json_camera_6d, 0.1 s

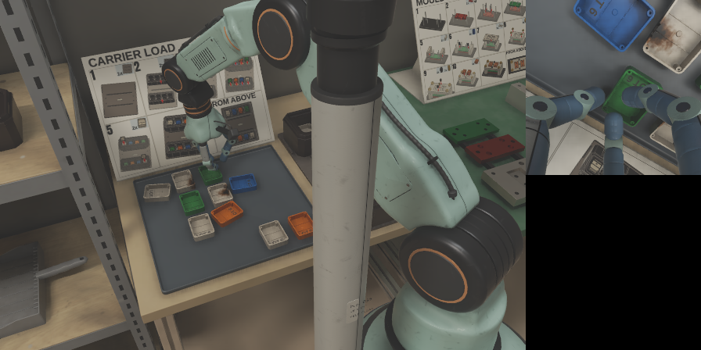R -114 -37 1086, 16 70 70, -91 38 -17, 19, tips 0 -18 146, 15 9 146, -15 9 147. Base. Camera 744, -2 -75 -67
{"arm": {"position": [-0.114, -0.037, 1.086], "rotation": [0.382, 0.607, -0.697, -0.910, 0.381, -0.166], "gripper": 0.019, "thumb": [0.000, -0.018, 0.146], "index": [0.015, 0.009, 0.146], "middle": [-0.015, 0.009, 0.147]}, "base": [0.000, 0.000, 0.000]}

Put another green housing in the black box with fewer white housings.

{"arm": {"position": [-0.113, -0.035, 1.087], "rotation": [0.382, 0.608, -0.696, -0.910, 0.380, -0.168], "gripper": 0.019, "thumb": [0.000, -0.018, 0.146], "index": [0.015, 0.009, 0.147], "middle": [-0.015, 0.009, 0.147]}, "base": [0.000, 0.000, 0.000]}
